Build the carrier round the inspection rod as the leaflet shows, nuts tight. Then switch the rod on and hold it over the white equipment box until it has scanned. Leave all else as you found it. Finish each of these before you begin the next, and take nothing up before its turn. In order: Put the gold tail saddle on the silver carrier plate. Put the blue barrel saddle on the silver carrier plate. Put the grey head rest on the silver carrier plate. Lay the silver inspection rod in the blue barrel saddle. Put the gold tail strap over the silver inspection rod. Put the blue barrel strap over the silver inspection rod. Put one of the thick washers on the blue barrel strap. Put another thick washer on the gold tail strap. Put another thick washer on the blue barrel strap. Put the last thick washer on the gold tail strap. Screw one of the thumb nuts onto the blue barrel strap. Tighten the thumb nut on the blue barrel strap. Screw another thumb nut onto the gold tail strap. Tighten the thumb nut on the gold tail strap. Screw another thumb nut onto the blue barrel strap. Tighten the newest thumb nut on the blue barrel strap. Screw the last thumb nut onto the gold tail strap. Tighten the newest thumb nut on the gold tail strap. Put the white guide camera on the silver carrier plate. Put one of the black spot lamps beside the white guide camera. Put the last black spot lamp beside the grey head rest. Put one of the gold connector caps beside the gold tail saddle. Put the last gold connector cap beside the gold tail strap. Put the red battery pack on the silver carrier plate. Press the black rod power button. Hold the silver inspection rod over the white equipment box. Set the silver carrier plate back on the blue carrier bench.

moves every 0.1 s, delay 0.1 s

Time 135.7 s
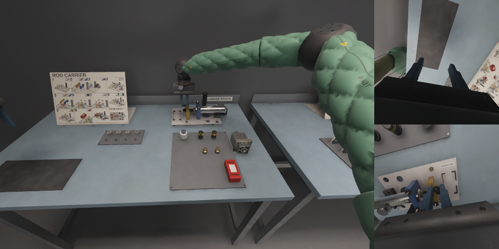C538 R498610432500600500400500495017e596522357 L341586343500600500493500600062e306552223 E500538

R504509501e493509504
R501502499e493508504
Re494506503
hold
R502499499
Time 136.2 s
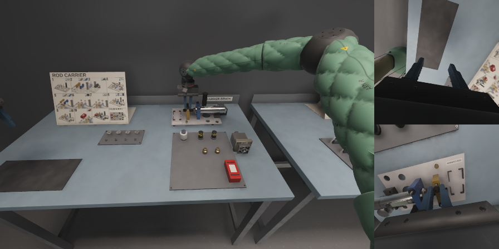C538 R501614433500600500400500494017e598524357 L341586343500600500493500600062e306552222 E500538

R501501499
R501503498
R501504498
R501504499
R501503499
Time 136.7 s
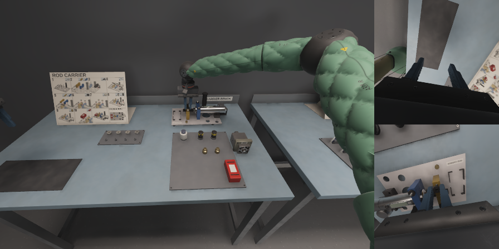C538 R501616433500600500400500495017e598524357 L341586343500600500493500600062e306552223 E500538

R501503498
R501504498
R501504499
R501503500
R501503499
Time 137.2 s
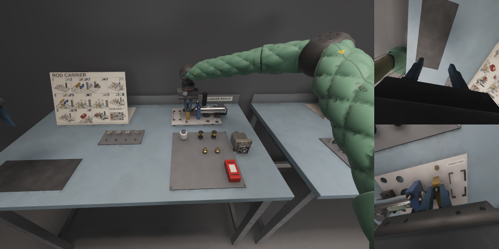C538 R501619433500600500400500495017e597526358 L341586343500600500493500600062e306552223 E500538

hold
hold
R501500499
R501499500500500500515
hold
R501498499
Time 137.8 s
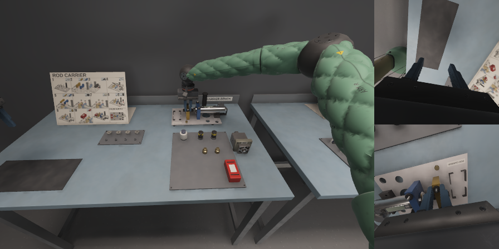C538 R501619433500600500400500495017e597527358 L341586343500600500493500600062e306552223 E500538

hold
hold
hold
R501496499
R501489499
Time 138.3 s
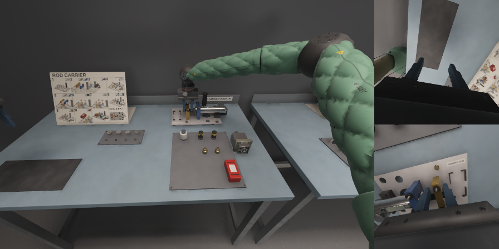C538 R501619433500600500400500495032e597526358 L341586343500600500493500600062e306552223 E500538

R498481497500500500508
R485479491e485493502
R470483484e474493505
R459494479e468498507
R456503477e464504509
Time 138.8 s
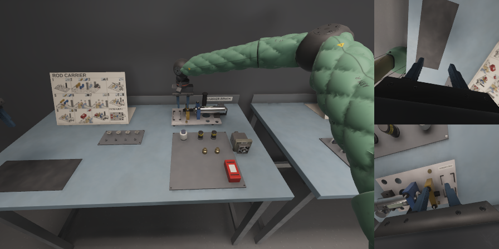C538 R492611429500600500400500495040e593522358 L341586343500600500493500600062e306552223 E500538

R454507476e463507509
R454506476e462507508
R456506477e461507507
R455506476e460508506
R455506477e459509505
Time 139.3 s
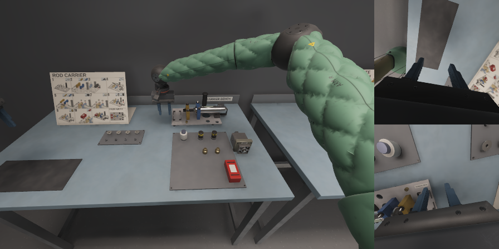C538 R467616416501600500400501495040e577521361 L342586343500600500493500600062e306552223 E500538

R454506477e458510504
R454506477e457511503
R455506476e456511502
R458507477e458512501
R461507479e460513500
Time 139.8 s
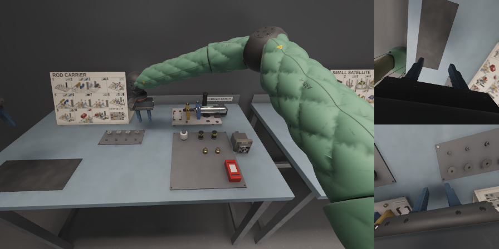C538 R442620404500600500400500495040e557523362 L342586343500600500493500600062e307552223 E500538

R474510486
R488513493
R498508498
R501502499
hold
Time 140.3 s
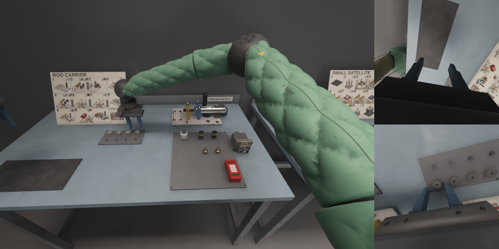C538 R432626399500600500400500495040e546527362 L342586343500600500493500600062e307552223 E500538

hold
R501508501
R501518502
R501522501
R501519500
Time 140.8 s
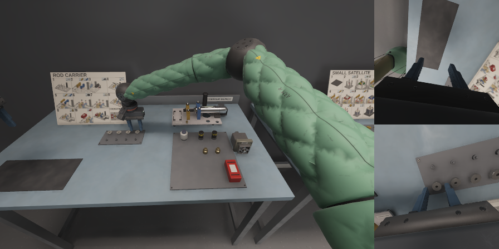C538 R432631400500600500400500495040e546530363 L342586343500600500493500600062e307552223 E500538

R501510499
hold
hold
R501498499500500501460
hold
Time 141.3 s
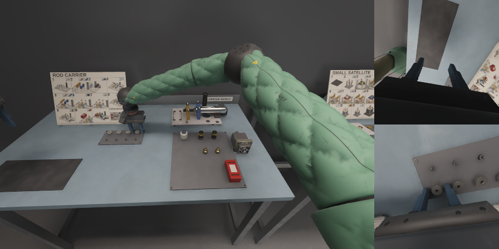C538 R432635400500600500400500495040e545533363 L342586343500600500493500600062e307552223 E500538

R501499499
hold
hold
hold
R501488499
R502476500e494492498
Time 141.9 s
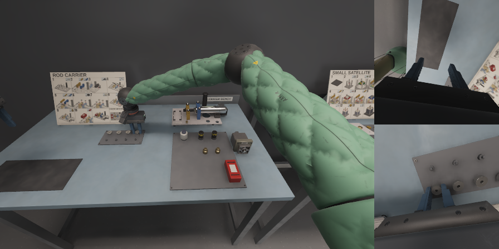C538 R432635400500600500400500495024e545534363 L342586343500600500493500600062e307552223 E500538

R508463503
R517459507
R531466517
R542478524
R546487526e526500501
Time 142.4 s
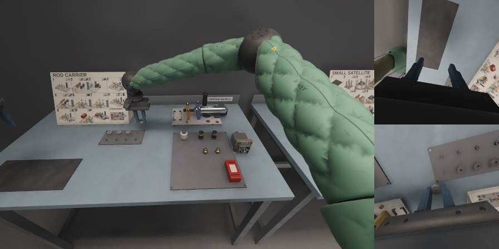C538 R441618406499600500400499494024e554524362 L342586343500600500493500600062e307552223 E500538

R546490527
R547490527
R547491526
R547491526501500499500
R547491526e520503499
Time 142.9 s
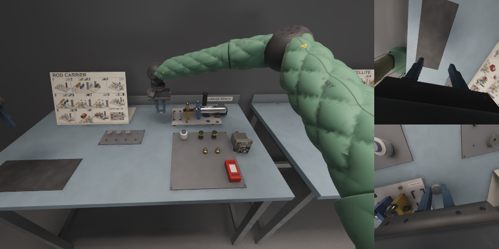C538 R466613421499600500400499495024e573523361 L342586343500600500493500600062e306552223 E500538

R547490527e519502498
R547490527
R547491526
R547490527
R547491527
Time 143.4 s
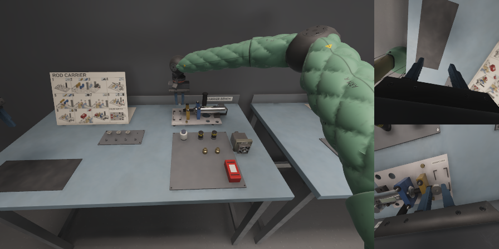C538 R491609436500600500400500494024e588523359 L342586343500600500493500600062e306552223 E500538

R548491527e511506499
R546492525
R542493524
R529504516
R514512507
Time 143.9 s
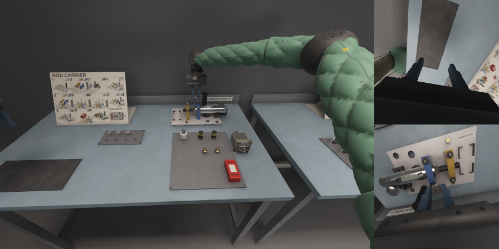C538 R514606450500600500400500495024e598524357 L341586343500600500493500600062e306552223 E500538

R504510501
hold
hold
hold
hold
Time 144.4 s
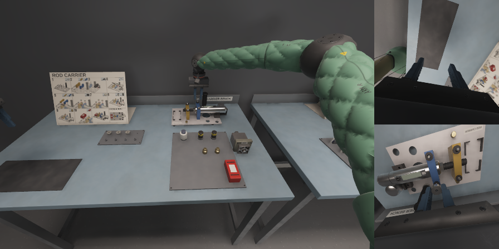C538 R516610451500600501400500494024e599527358 L341586343500600500493500600062e306552222 E500538

hold
R501500499
R501502499
R501503499499500500500
R501504499
R501504499
